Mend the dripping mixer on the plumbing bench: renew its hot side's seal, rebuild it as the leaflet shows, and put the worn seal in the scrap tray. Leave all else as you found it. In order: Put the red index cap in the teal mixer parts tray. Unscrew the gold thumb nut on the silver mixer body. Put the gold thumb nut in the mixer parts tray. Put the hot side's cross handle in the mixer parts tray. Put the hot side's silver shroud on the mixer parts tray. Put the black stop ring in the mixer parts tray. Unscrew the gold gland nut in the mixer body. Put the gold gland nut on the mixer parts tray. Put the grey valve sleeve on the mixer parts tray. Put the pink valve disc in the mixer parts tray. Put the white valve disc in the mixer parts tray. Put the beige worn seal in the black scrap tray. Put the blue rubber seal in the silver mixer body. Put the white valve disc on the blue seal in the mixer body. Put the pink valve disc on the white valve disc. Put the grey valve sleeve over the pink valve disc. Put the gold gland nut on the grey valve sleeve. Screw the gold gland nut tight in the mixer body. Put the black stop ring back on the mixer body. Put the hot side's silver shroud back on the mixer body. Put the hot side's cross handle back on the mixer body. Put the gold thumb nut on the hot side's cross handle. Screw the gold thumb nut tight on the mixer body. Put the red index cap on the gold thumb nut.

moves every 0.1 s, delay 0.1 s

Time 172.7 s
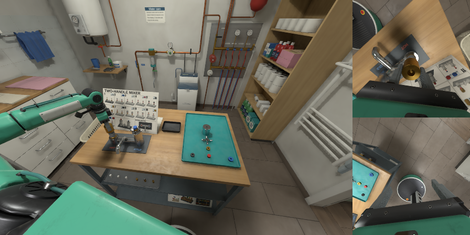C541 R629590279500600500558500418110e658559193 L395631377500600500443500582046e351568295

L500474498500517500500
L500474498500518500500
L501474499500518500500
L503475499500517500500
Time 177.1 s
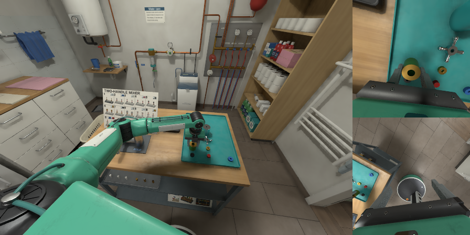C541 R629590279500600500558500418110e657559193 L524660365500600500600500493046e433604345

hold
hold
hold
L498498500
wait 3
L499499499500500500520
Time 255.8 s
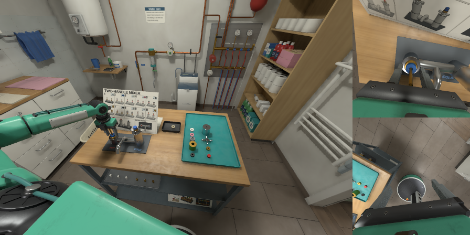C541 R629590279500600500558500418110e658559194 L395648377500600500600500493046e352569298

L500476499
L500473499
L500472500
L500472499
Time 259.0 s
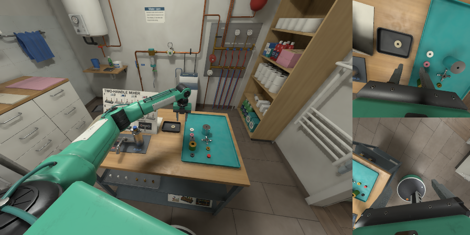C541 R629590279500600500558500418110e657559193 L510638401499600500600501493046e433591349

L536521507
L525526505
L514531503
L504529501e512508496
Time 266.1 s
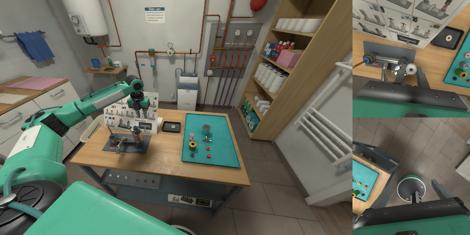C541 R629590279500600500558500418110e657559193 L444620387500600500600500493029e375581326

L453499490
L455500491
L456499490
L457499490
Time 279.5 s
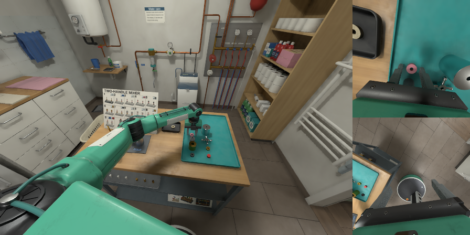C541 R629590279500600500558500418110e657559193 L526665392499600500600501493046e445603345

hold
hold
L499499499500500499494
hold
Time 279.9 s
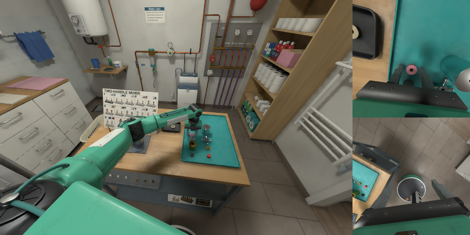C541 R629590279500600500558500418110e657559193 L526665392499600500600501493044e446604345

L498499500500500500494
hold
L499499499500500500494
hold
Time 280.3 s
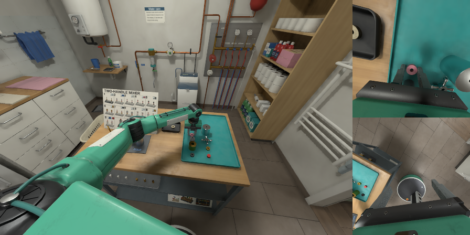C541 R629590279500600500558500418110e657559193 L526665392500600500600500493029e445604345

L499499499500500500494
hold
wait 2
L499496500
L499492500
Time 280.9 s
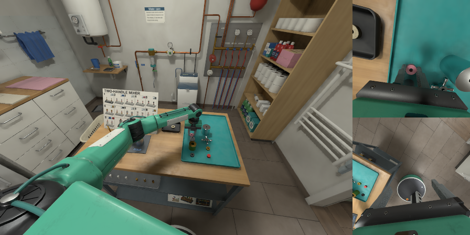C541 R629590279500600500558500418110e657559193 L526665392500600500600500493029e445604345

L499488499
L499485499
L499479499e499489505
L498472500
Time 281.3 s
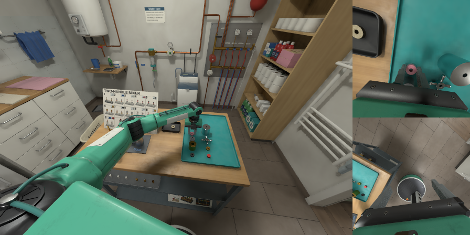C541 R629590279500600500558500418110e657559193 L526661392500600500600500493029e445603346

L496465500
L494462498
L485465497
L474470497
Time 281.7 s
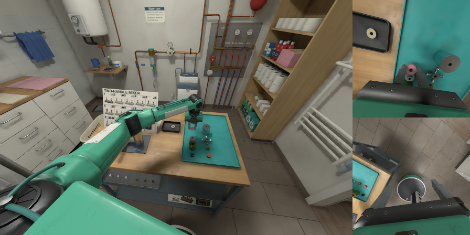C541 R629590279500600500558500418110e657559193 L525647392500600500600500493029e442596348

L462476496
L453481494e457493498
L448483494
L446483494
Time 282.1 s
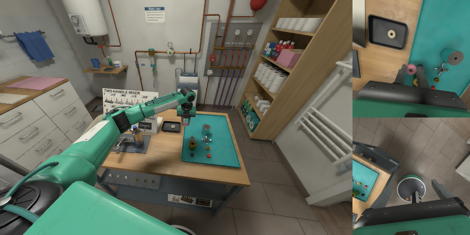C541 R629590279500600500558500418110e657559193 L510637390500600501600500493029e427593348

L446483493
L446483493
L446483493
L446483494e456487484
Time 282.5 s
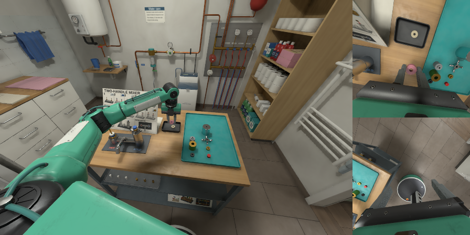C541 R629590279500600500558500418110e657559193 L488630388500600500600500493029e407590344

L446484493
L446484493
L445486493
L445489493
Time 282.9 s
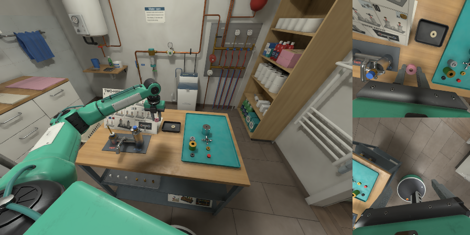C541 R629590279500600500558500418110e657559193 L465623385500600500600500493029e388585336

L444491494500500500500
L445494494
L448496494
L451497494
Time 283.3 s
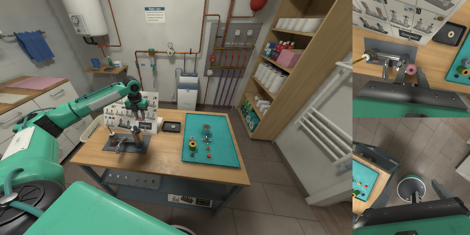C541 R629590279500600500558500418110e657559193 L442619383500600500600500493029e371580323

L453498495
L453499495
L453500494
L454499493
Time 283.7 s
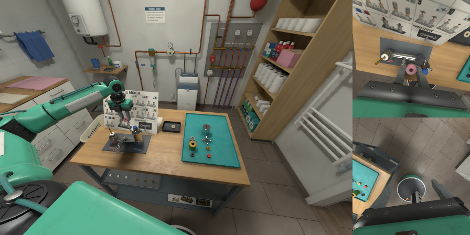C541 R629590279500600500558500418110e657559193 L421619381500600500600500493029e360574311

L456499493
L459499494
L466501495
L474504497
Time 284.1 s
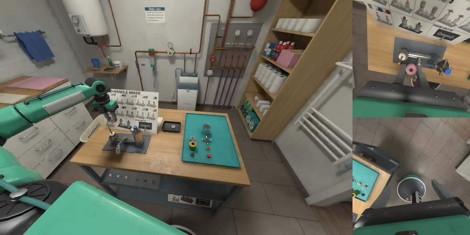C541 R629590279500600500558500418110e658559194 L402619378500600500600500493029e353567300

L484509498
L492512498
L497512499
L499509499
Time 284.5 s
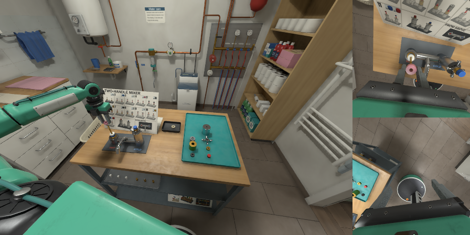C541 R629590279500600500558500418110e658559194 L395623378500600500600500493029e351565296

L500505498
L501502498
hold
hold
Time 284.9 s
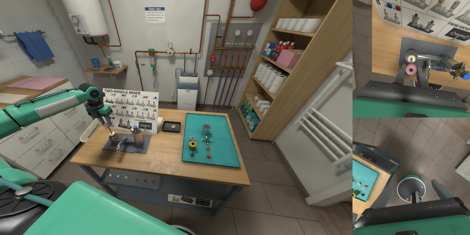C541 R629590279500600500558500418110e658559194 L394626377500600500600500493029e350565295

L500499499
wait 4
L501499499
hold
hold
hold
L500501499
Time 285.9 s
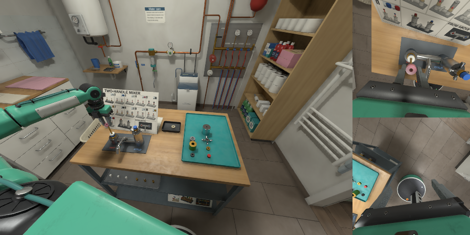C541 R629590279500600500558500418110e658559194 L395626377500600500600500493029e351565296

L500502499
L500503499
L500503499
L500504499
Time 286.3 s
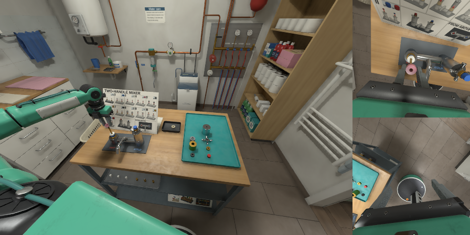C541 R629590279500600500558500418110e658559194 L395627377500600500600500493029e351565296

L500504499
L500504499
L500503499
L500503499
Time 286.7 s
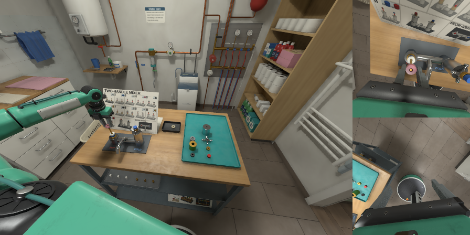C541 R629590279500600500558500418110e658559194 L395629378500600500600500493029e351565296

L500502499
hold
hold
hold
L500502499
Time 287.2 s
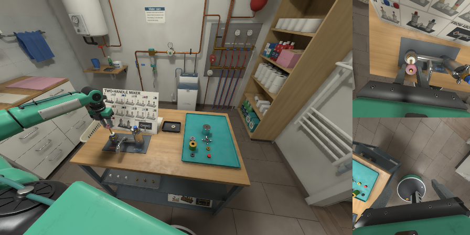C541 R629590279500600500558500418110e658559194 L395630378500600500600500493029e351566296

L500505499
L500508499
L500509499
L500509499
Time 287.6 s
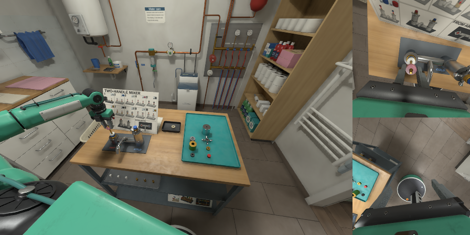C541 R629590279500600500558500418110e658559194 L395633378500600500600500493029e351566296

L500509498
L500509498
L500509499
L500509499
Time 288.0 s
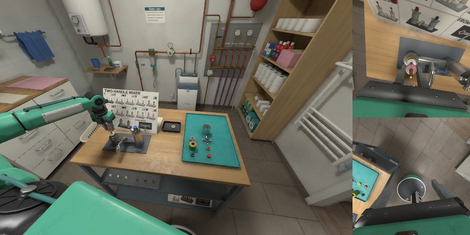C541 R629590279500600500558500418110e658559194 L395637377500600500600500493029e351567296

L500509499
L500509499
L500509499
L500506499
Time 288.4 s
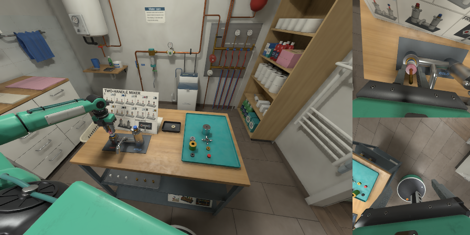C541 R629590279500600500558500418110e658559194 L395642377500600500600500493029e351568297

L500504499
L500502499
L500502499
L500502499
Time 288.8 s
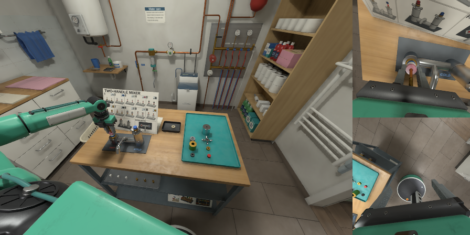C541 R629590279500600500558500418110e658559194 L395644377500600500600500493029e351568297

L500502499
L500502499
L500503499
hold
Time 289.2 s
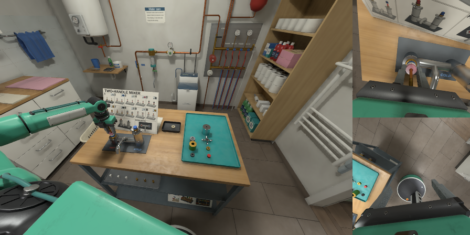C541 R629590279500600500558500418110e657559194 L394644378500600500600500493029e351568298

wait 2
L500501499
L499500499500500500517
hold
L500499499
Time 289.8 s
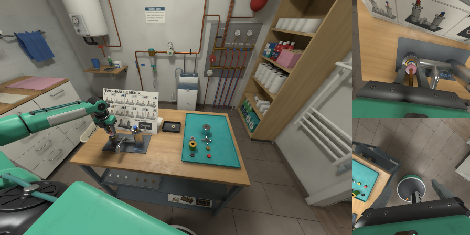C541 R629590279500600500558500418110e658559194 L395644378500600500600500493039e352568298

hold
hold
hold
hold
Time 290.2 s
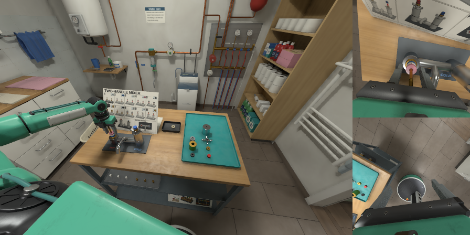C541 R629590279500600500558500418110e658559194 L395644377500600500600500493046e352568298

L500495499
L500490499
L500482499
L500476499
L500472499
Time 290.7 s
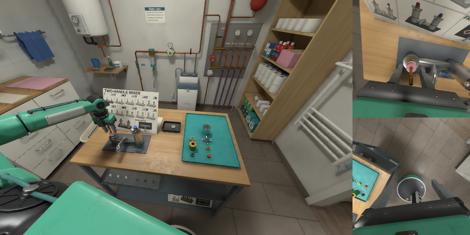C541 R629590279500600500558500418110e658559193 L395641377500600500600500493046e351567297

L500472499
L499472499
L500472498
L504474498
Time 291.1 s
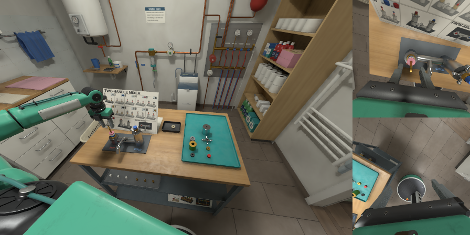C541 R629590279500600500558500418110e658559194 L394629378500600500600500493046e351565296

L509478499
L519487500
L529494499e508507515
Re500500502 L540498499
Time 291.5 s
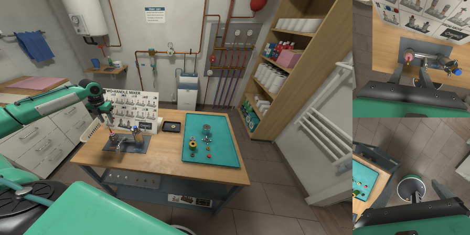C541 R629590279500600500558500418110e658559194 L399620378500600500600500493046e351566297

L547498499500500500508e515514526
L553499499
L554497500
L555501498
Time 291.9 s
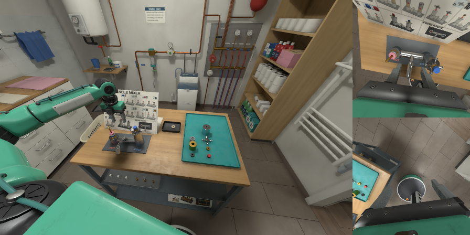C541 R629590279500600500558500418110e658559193 L418620378500600500600500493054e357572307

L555500499
L555502499
L554504498e533514531
L553505498
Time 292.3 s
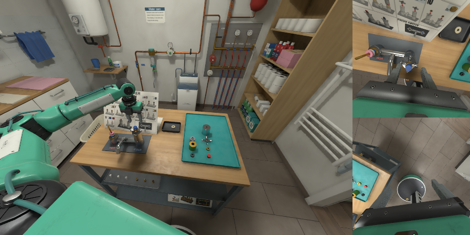C541 R629590279500600500558500418110e657559193 L442621378500600500600500493054e369580321

L553507499
L553511500
L553514500
L552515500
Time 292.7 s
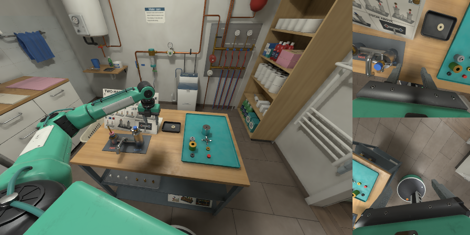C541 R629591279500600500558500418110e657559193 L465625378500600500600500493054e385586333

L552516500e543512520
L552516499
L552516499
L551517499
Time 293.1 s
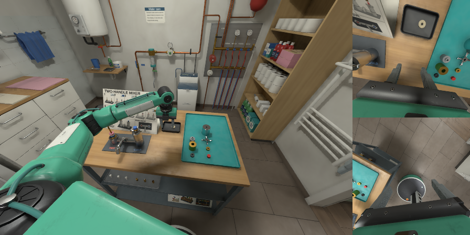C541 R629590279500600500558500418110e657559193 L487632378499600500600501493054e403592342

L550517500
L550516500
L548516500
L541520499e539506504
